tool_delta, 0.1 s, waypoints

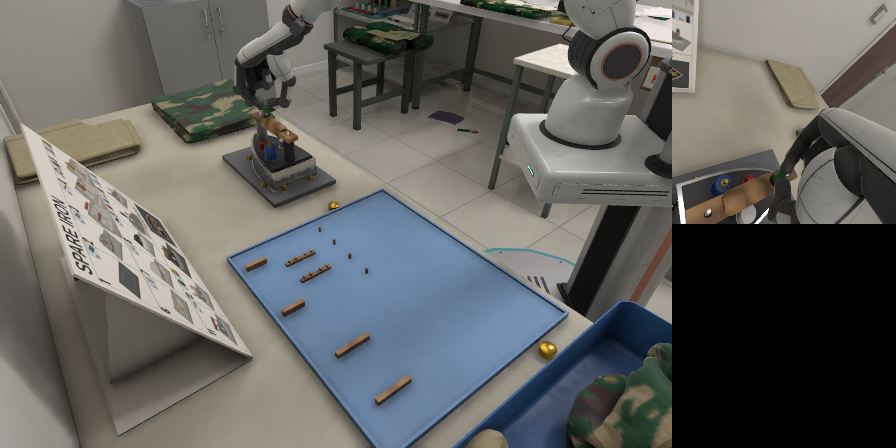R -165 400 941, 0 100 0, -97 0 25, 0, tips 25 51 154, 26 80 157, 9 64 89, -14 61 79, -31 60 72. Base. Camera 551, -1 61 79, 100 2 0

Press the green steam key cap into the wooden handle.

R499500501500500501499t501507497i501493496m500500500r500500500l501499501 B500500500
